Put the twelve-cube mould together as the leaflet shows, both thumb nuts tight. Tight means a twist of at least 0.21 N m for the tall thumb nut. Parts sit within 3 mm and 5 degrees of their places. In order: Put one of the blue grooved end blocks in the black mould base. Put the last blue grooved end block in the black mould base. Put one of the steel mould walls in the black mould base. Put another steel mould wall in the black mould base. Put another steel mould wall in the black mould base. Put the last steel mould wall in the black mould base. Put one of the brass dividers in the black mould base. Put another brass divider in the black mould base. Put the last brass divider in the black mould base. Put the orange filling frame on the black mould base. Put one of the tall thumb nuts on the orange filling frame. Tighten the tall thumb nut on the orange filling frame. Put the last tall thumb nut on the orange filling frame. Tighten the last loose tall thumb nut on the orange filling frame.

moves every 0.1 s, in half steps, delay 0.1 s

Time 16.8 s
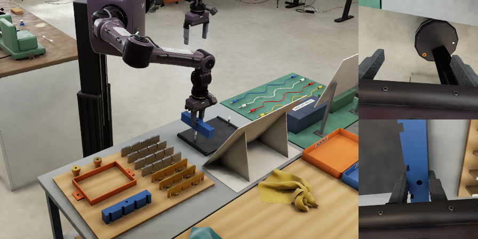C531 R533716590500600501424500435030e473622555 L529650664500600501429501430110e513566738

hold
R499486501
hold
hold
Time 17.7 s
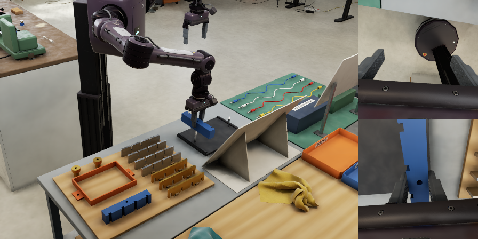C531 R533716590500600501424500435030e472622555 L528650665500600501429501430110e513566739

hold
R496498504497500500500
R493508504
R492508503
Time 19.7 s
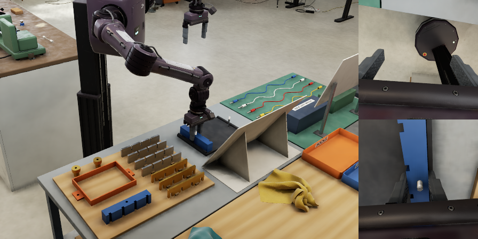C531 R532733590500600500424500435030e475630557 L528650665500600501429501430110e513566739

R496504504500500500515
R496504504500500500514
L497500503
hold
hold
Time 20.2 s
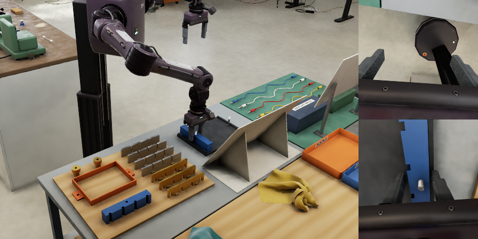C531 R532734591500600500424500435045e475631557 L528650665500600501429501430110e513566739

hold
R496496501
R496486501
R497470500
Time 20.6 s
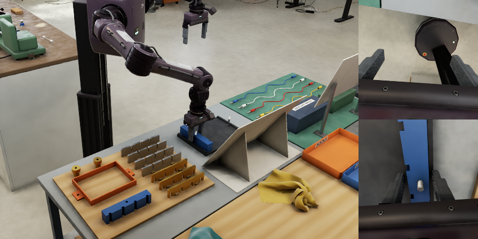C531 R532734591500600500424500435044e475631557 L528650665500600501429501430110e513566739

R499450501
R496436499e496466493
R488438486500496500500e484464488
R481448471500490500506e473478482
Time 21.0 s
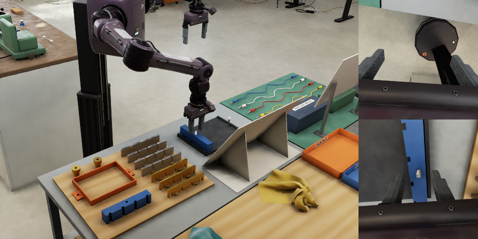C531 R532723590501600500424500435044e473626555 L528650665500600501429501430110e513566739

R467468448500484500500e457488475
R456484427500476500500e443490470
R449492414500470500500
R446496409500466500500
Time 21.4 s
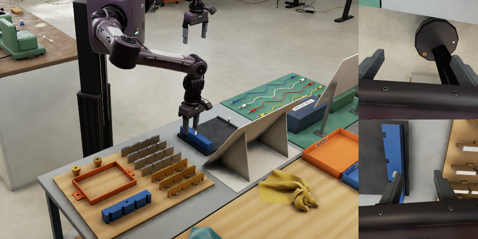C531 R523717574501600500437500422050e458621548 L528650665500600501429501430110e513566739

R445500407499462501500
R446502409499458501500
R445500410500458500500
R445500410500456500500
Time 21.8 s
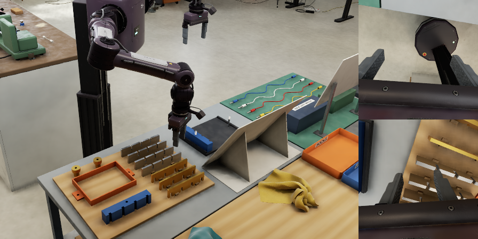C531 R512717556500600500460500408050e446621545 L528650665500600501429501430110e513566739

R446500412500454500500
R448500410500454500500
R448498407499454501500
R448496407497454500500
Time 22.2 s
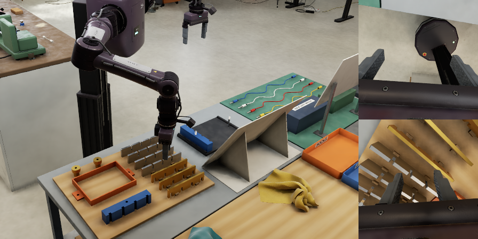C531 R499717533500600500498500400050e431622544 L528650665500600501429501430110e513566739

R446496409499454499500
R444496412500456500500
R444498412499458501500
R446500412499460501500
